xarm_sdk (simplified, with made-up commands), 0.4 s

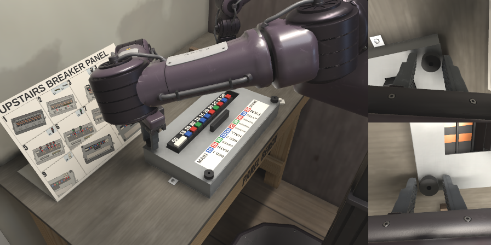R 469 -219 906, 0 -1 -100, 1 100 -1, 36. L 470 197 907, 0 1 -100, 95 -31 0, 36. Base. Camera -24 693 1572, 45 -61 -65, -81 -59 -1
right.set_servo_cartesian([468.7, -219.2, 906.0, -179.5, -0.2, 179.7])
right.set_gripper_position(281)
left.set_servo_cartesian([470.2, 197.1, 907.4, -179.7, -0.2, 72.2])
left.set_gripper_position(281)
base.move(0.0, 0.0, 0.0)

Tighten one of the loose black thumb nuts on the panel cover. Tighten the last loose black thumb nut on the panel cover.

right.set_servo_cartesian([468.7, -220.1, 906.8, -180.0, -0.2, 234.9])
left.set_servo_cartesian([470.3, 195.6, 906.1, -180.2, -0.4, 127.4])
